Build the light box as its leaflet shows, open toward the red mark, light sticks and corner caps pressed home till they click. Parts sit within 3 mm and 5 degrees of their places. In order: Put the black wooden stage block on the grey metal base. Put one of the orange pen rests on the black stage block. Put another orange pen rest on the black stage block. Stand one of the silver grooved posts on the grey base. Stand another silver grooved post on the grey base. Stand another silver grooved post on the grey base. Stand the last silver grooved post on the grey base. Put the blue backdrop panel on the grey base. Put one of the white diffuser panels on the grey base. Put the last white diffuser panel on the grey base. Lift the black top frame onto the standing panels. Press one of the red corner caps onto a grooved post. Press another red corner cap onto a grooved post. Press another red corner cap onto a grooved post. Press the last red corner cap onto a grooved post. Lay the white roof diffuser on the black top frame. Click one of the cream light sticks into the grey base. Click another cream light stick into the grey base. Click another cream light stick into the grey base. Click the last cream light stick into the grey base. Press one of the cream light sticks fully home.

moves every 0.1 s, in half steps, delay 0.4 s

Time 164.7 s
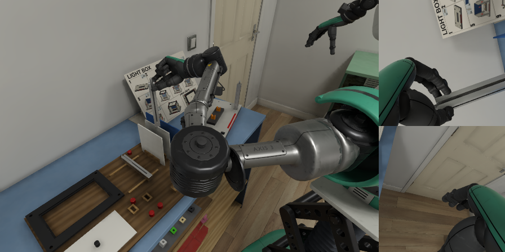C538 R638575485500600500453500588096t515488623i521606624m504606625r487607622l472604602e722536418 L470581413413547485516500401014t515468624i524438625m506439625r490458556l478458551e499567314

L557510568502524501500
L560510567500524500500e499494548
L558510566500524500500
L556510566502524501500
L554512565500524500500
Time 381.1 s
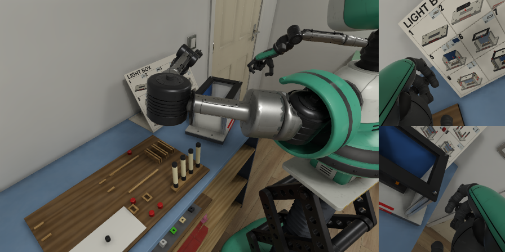C538 R583609492501600501416501554030t516516607i516578608m507543574r490540566l479539560e686568468 L475614452500600500582500442029t516484607i516423607m506457574r490460566l479461559e485560354

R563488518498508499500 L441548450e503512459
R563488518499508502500 L443548451500502500500
R560488517499508502500 L443546452502504501500
R552492515500506500500 L443548452
R540492512500504500500 L442546454499502502500
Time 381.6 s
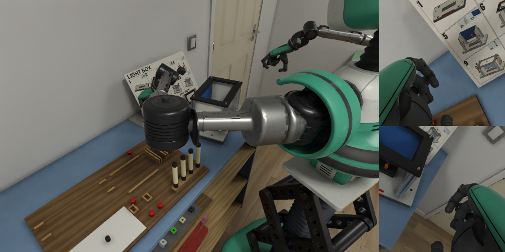C538 R600606496501600500420501560030t516516607i516578608m507543574r490540566l479539560e699568459 L459626439500600500579500439029t516484607i516423607m506457574r490460566l479461559e485566340

R525496507 L442548454499504502500
R512498503 L444548457500504500500
L451542461
L461534468502502501500
L475520478
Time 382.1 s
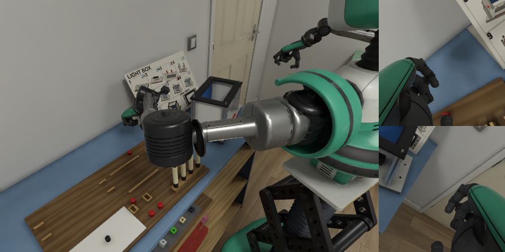C538 R614603500499600500424499565030t516516607i516578608m507543574r490540566l479539560e709568450 L443639427500600500578500437029t516484607i516423607m506457574r490460566l479461559e486569332

L488508490
R502500501
hold
hold
hold
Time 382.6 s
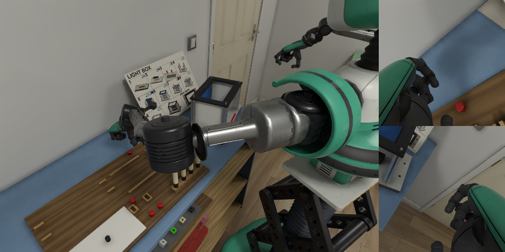C538 R614603500500600500424500565030t516516607i516578608m507543574r490540566l479539560e709568450 L433648419500600501576501435029t516484607i516423607m506457574r490460566l479461559e486571330

hold
Lt501502504i500497506m500500505
Lt503509512i501488514m499495522
Lt500518516i504478516m499472543
Lt497524511i506479509m500448542
Lt499517504i506487502m501446525
Lt499509499i504495499m501468505
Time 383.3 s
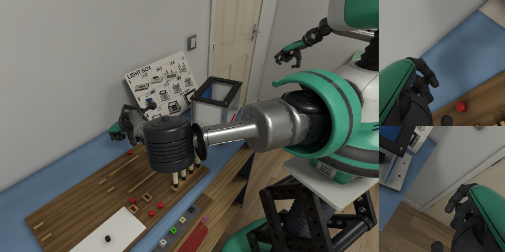C538 R615603501500600500424500565030t516516607i516578608m507543574r490540566l479539560e709568450 L433648419500600501576501435030t516484608i516422609m506457575r490460566l479461559e486571330

Lt499504499m501485500
Li501499500
hold
hold
Lt500498501i500502501m500501500
